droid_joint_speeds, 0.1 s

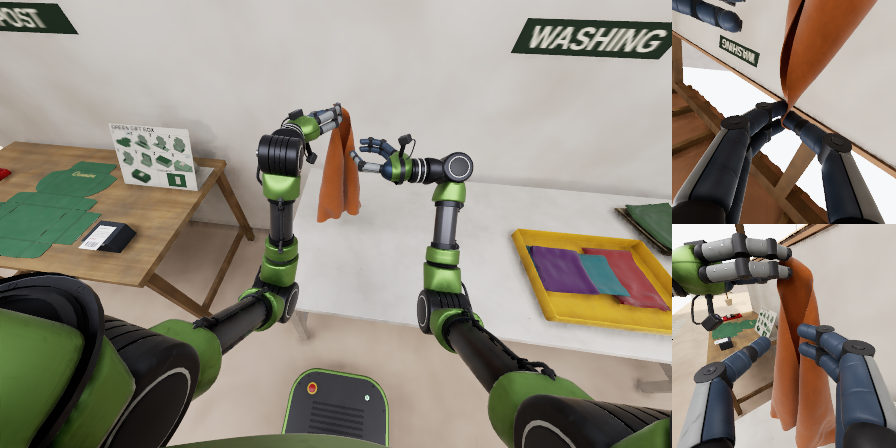R joints -2 31 99 95 -96 40, 649 22 493, 50 87 0, 87 -50 0, 29, tips 0 -23 145, 12 23 146, -12 23 146. L joints -8 29 127 -12 -75 -73, 692 95 571, 82 -57 0, 55 79 -26, 0, tips 0 7 146, 12 -4 148, -12 -4 148. Torso joints 642. Base. Head 8 52. Camera 110 10 861, 61 9 -79, 14 -99 0

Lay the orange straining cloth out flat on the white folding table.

[-0.07, 0.02, 0.02, -0.01, 0.09, 0.07, 0.74, 0.000, 0.000, 0.000, 0.000, 0.000, 0.000, 0.000, 0.000, 0.000, 0.00, 0.00, 0.00, 0.00, 0.00, 0.00, 1.00, 0.000, 0.000, 0.000, 0.000, 0.000, 0.000, 0.000, 0.000, 0.000, 0.000, 0.000, 0.000, 0.00, 0.00, 0.00]
